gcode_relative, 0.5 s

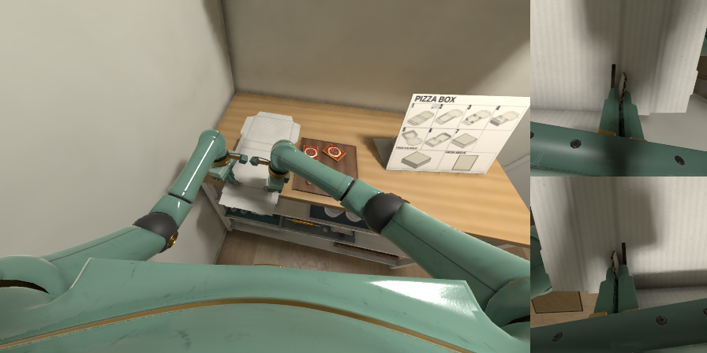R 439 -2 908, 1 15 -99, 100 -3 0, 2. L 468 158 908, -4 -15 -99, -94 33 -1, 2. Base. Camera 97 4 1511, 55 3 -83, 5 -100 0

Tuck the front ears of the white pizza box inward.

T1 G91 G1 X3.1 Y-0.2 Z0.1 A0.1 B-0.5 C-6.1 S4.1
T2 G91 G1 X2.7 Y-1.4 Z0.4 A-0.1 B-0.1 C6.1 S4.1
